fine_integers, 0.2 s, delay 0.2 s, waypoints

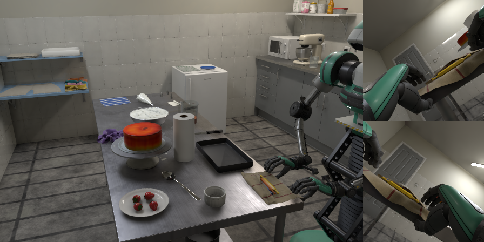R 466 -71 838, 86 10 -50, 50 6 86, 46, tips 15 16 124, 21 77 125, 4 77 126, -13 78 122, -27 80 109. L 470 113 842, 85 -14 -50, -49 8 -87, 46, tips 15 -16 125, 21 -77 126, 4 -77 125, -12 -78 122, -27 -79 109. Base. Camera 1301 1046 1594, -31 -89 -34, -94 33 -1
46643,-7115,83767,15019,16969,9755,4610,1460,1610,12391,2076,7729,12525,399,7712,12571,-1256,7808,12153,-2741,7976,10932,47044,11257,84242,-14703,17332,-9990,4638,1515,-1609,12452,2092,-7745,12556,413,-7750,12514,-1225,-7785,12169,-2741,-7939,10950,0,0,0

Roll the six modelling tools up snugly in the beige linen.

46625,-7134,84605,15031,16978,9745,4661,1512,1536,12431,2074,7790,12523,420,7785,12527,-1262,7955,12148,-2734,7961,10933,47081,11248,84915,-14670,17326,-9986,4658,1525,-1596,12451,2093,-7705,12554,367,-7747,12515,-1228,-7767,12167,-2735,-7923,10951,-19,40,3
